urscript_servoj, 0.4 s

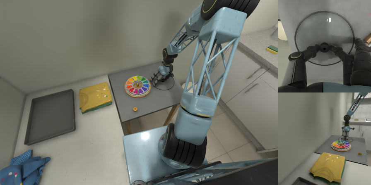R joints 32 40 18 114 -24 30 -93, 627 -184 26, 0 0 -100, -10 100 0, 26, tips 0 -26 175, 30 101 174, 0 23 177, -30 104 172. Torso joints 505. Camera 10 186 825, 55 -13 -83, -23 -97 0
servoj([0.5650, 0.6907, 0.3131, 1.9928, -0.4158, 0.5153, -1.6245])
rq_move(211)
set_thumb([0.000, -0.026, 0.175])
set_index([0.030, 0.101, 0.174])
set_middle([0.000, 0.023, 0.177])
set_ring([-0.030, 0.104, 0.172])
set_torso([0.505])

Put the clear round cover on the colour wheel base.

servoj([0.5771, 0.6679, 0.3281, 1.9933, -0.4046, 0.5386, -1.6347])
rq_move(235)
set_thumb([0.000, -0.014, 0.171])
set_index([0.030, 0.099, 0.175])
set_middle([0.000, 0.005, 0.171])
set_ring([-0.030, 0.099, 0.175])
